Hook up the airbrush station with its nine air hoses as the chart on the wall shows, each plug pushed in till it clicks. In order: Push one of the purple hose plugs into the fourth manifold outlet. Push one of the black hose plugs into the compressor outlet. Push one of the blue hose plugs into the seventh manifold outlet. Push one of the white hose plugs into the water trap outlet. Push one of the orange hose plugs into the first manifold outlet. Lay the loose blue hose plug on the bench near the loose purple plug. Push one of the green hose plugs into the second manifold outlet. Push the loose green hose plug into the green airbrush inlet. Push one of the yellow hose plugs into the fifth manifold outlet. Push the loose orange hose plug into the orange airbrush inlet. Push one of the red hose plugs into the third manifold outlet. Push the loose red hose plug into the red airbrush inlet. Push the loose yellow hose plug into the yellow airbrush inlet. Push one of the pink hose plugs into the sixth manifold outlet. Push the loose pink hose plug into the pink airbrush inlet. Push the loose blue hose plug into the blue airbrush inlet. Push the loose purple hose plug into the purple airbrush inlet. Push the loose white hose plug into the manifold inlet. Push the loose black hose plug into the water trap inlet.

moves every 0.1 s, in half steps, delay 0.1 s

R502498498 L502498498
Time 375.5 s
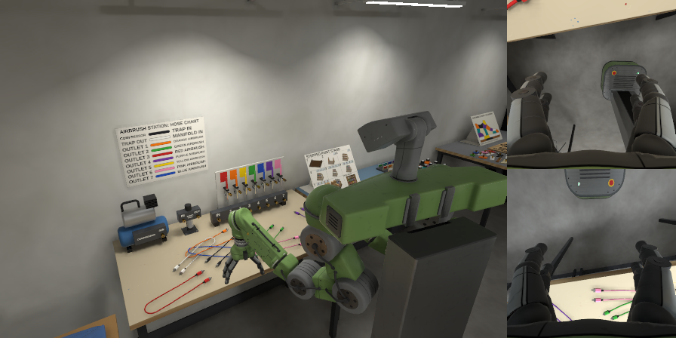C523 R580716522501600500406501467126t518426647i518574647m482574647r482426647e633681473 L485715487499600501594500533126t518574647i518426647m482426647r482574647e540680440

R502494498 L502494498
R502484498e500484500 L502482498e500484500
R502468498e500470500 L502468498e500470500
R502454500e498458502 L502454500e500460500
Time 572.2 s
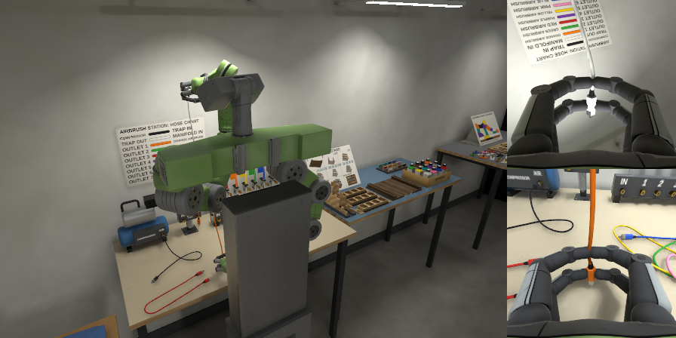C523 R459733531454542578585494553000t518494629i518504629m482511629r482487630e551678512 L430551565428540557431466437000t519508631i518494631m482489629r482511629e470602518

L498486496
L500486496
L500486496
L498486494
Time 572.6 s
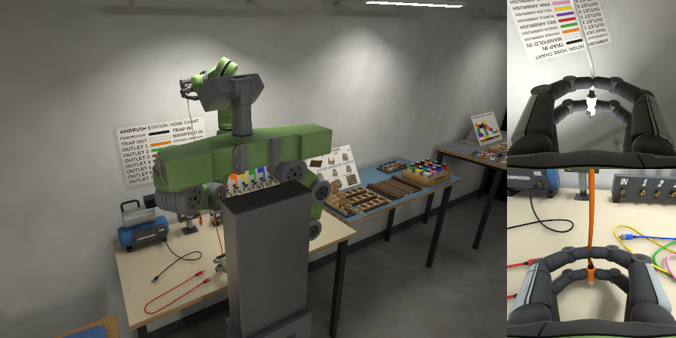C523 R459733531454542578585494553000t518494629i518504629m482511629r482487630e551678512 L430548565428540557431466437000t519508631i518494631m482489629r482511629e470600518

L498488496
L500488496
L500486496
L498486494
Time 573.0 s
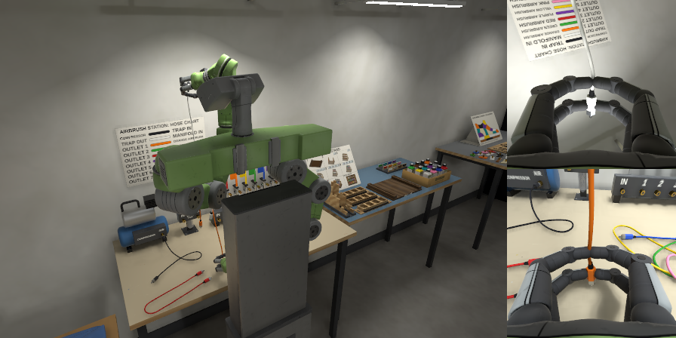C523 R459733531454542578585494553000t518494629i518504629m482511629r482487630e551678512 L430546565428540557431466437000t519508631i518494631m482489629r482511629e470597518

L498488494
L498488494
L500488496
L500488496
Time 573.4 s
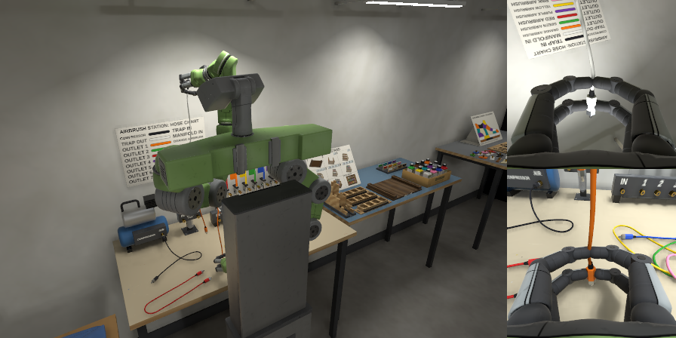C523 R459733531454542578585494553000t518494629i518504629m482511629r482487630e551678512 L430543565428540557431466437000t519508631i518494631m482489629r482511629e470595517

L498486496
L498486494
L498488494
L498488494
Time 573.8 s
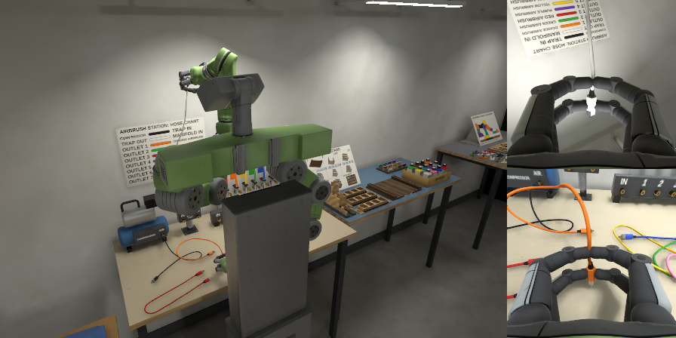C523 R459733531454542578585494553000t518494629i518504629m482511629r482487630e551678512 L430541565428540557431466437000t519508631i518494631m482489629r482511629e470592517

L498488496
L500488496
L500486496
L500486494
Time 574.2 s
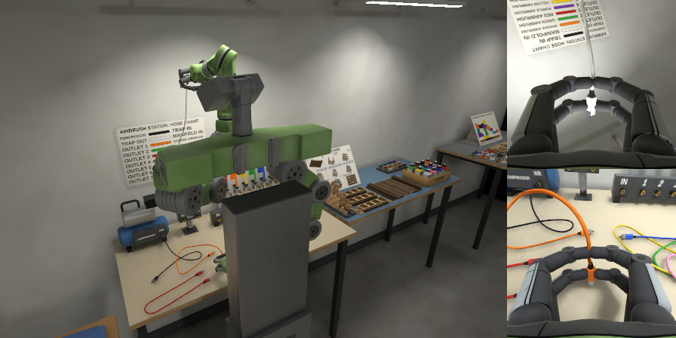C523 R459733531454542578585494553000t518494629i518504629m482511629r482487630e551678512 L430538565428540557431466437000t519508631i518494631m482489629r482511629e470589517

L500488494
L498488494
L498486496
L498488496
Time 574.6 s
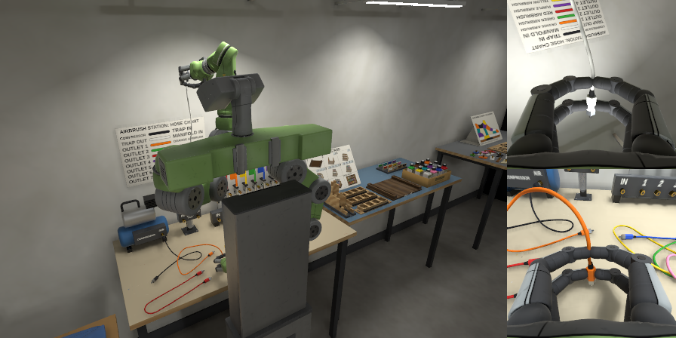C523 R459733531454542578585494553000t518494629i518504629m482511629r482487630e551678512 L431536565428540557431466437000t519508631i518494631m482489629r482511629e470587516

L498488496
L498486494
L498488494
L500488496
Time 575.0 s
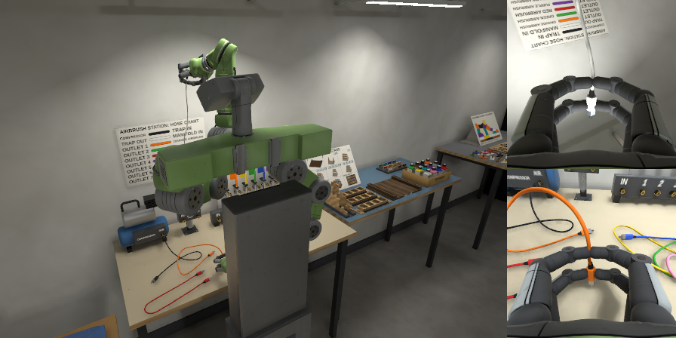C523 R459733531454542578585494553000t518494629i518504629m482511629r482487630e551678512 L430533565428540557431466437000t519508631i518494631m482489629r482511629e470585516

L500486496
L498486496
L498486494
L498488494
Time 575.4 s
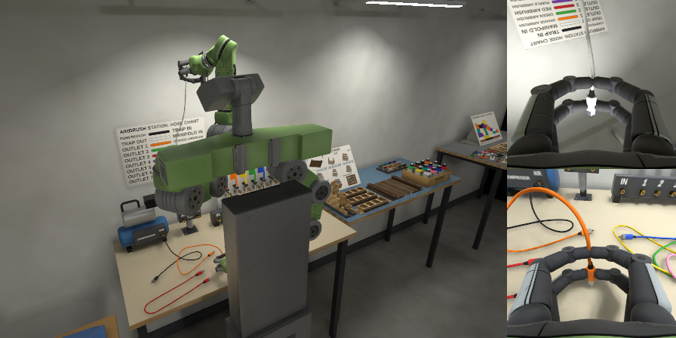C523 R459733531454542578585494553000t519494629i518504629m482511629r482487630e551678512 L430531565428540557431466437000t519508631i518494631m482489629r482511629e470582516

L500488496
L498486494
L498486494
L498488496
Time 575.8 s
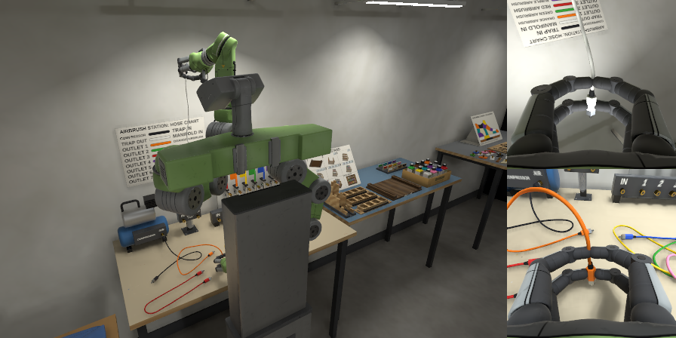C523 R459733531454542578585494553000t519494629i518504629m482511629r482487630e551678512 L430528565428540557431466437000t519508631i518494631m482489629r482511629e469579515

L498488496
L498490496
hold
hold
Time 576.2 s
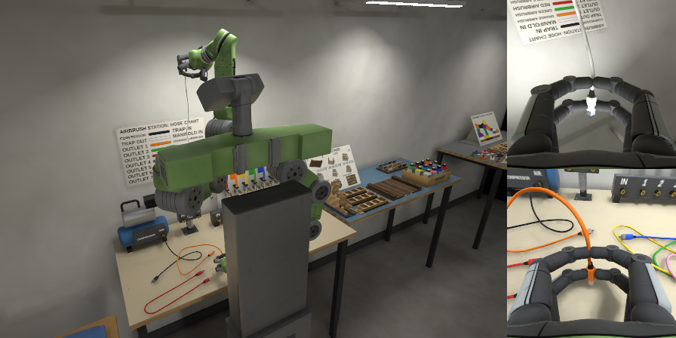C523 R459733531454542578585494553000t519494629i518504629m482511629r482487630e551678512 L430526565428540557430466437000t519508631i518494631m482489629r482511629e469577515

hold
hold
hold
hold
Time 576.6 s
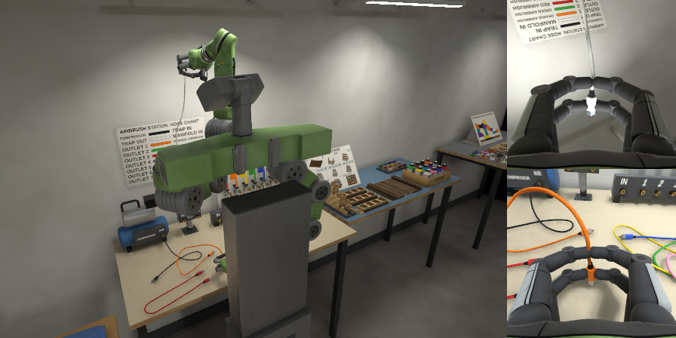C523 R459733531454542578585494553000t519494629i518504629m482511629r482487630e551678512 L430526565428540557430466437000t519508631i518494631m482489629r482511629e469577514

hold
hold
hold
hold
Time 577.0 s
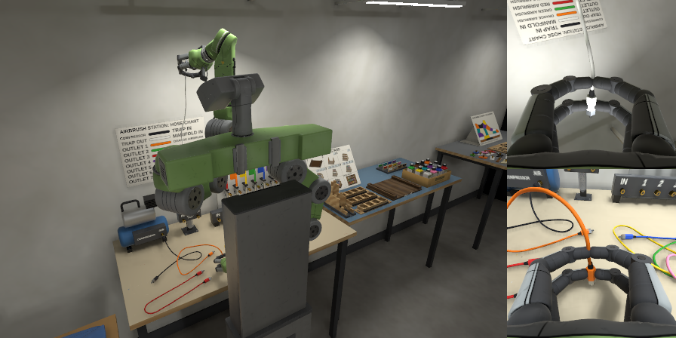C523 R459733531454542578585494553000t519494629i518504629m482511629r482487630e551678512 L430526565428540557430466437000t519508631i518494631m482489629r482511629e469577514

hold
hold
hold
hold
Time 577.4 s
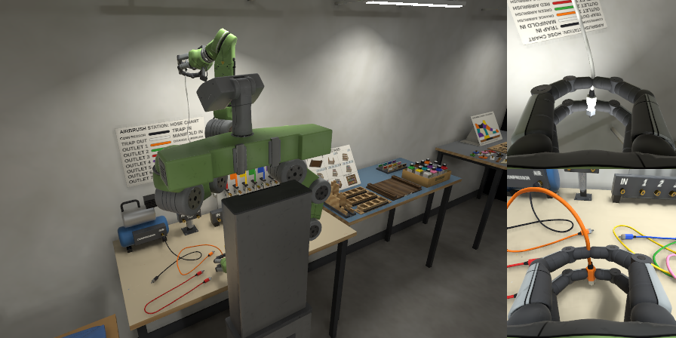C523 R459733531454542578585494553000t519494629i518504629m482511629r482487630e551678512 L430526565428540557430466437000t519508631i518494631m482489629r482511629e469577514

hold
hold
hold
hold
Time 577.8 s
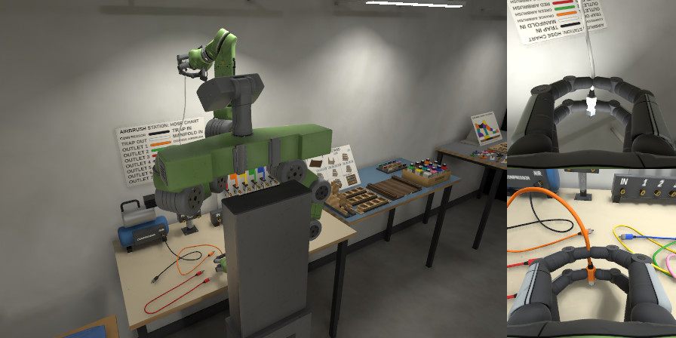C523 R459733531454542578585494553000t519494629i518504629m482511629r482487630e551678512 L430526565428540557430466437000t519508631i518494631m482489629r482511629e469577514

hold
hold
hold
hold
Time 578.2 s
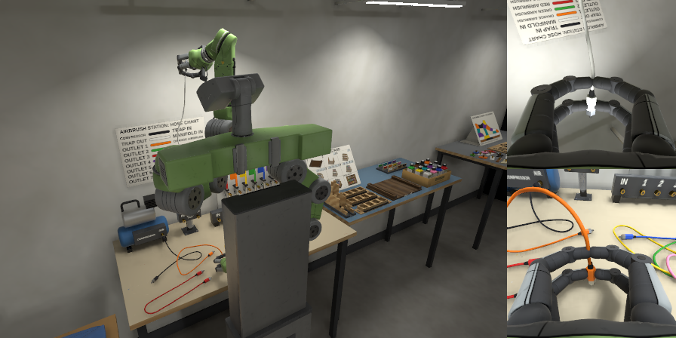C523 R459733531454542578585494553000t519494629i518504629m482511629r482487630e551678512 L430526565428540557430466437000t519508631i518494631m482489629r482511629e469577514

hold
hold
hold
hold
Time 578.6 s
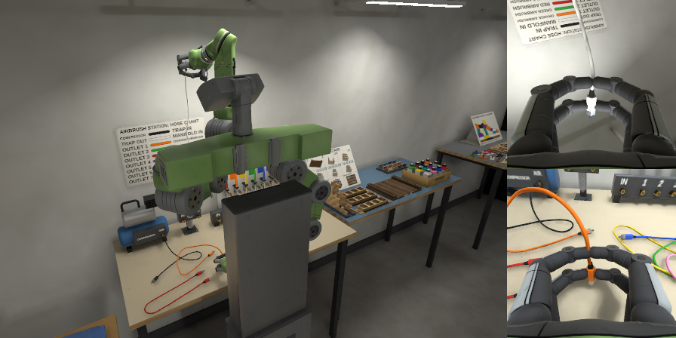C523 R459733531454542578585494553000t519494629i518504629m482511629r482487630e551678512 L430526565428540557430466437000t519508631i518494631m482489629r482511629e469577514

hold
hold
hold
hold
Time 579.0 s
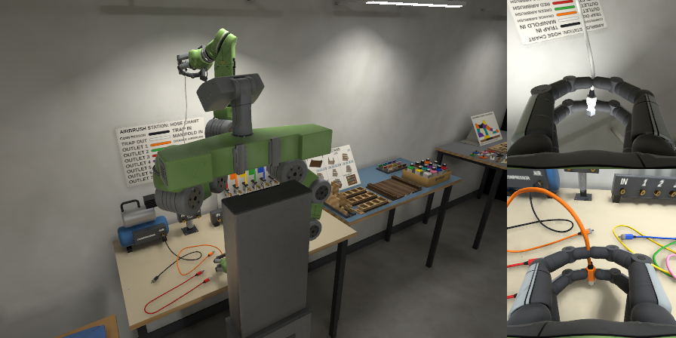C523 R459733531454542578585494553000t519494629i518504629m482511629r482487630e551678512 L430526565428540557430466437000t519508631i518494631m482489629r482511629e469577514

hold
hold
hold
hold
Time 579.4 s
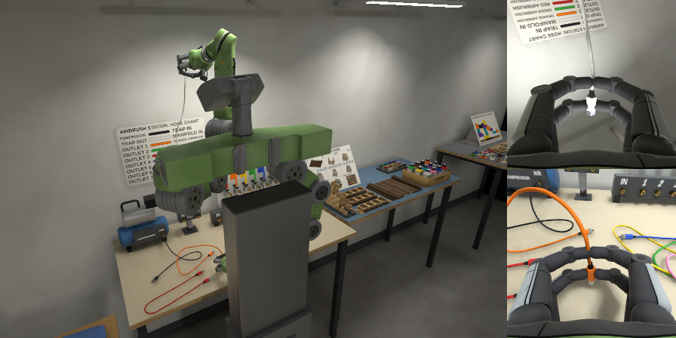C523 R459733531454542578585494553000t519494629i518504629m482511629r482487630e551678512 L430526565428540557430466437000t519508631i518494631m482489629r482511629e469577514

hold
hold
hold
hold
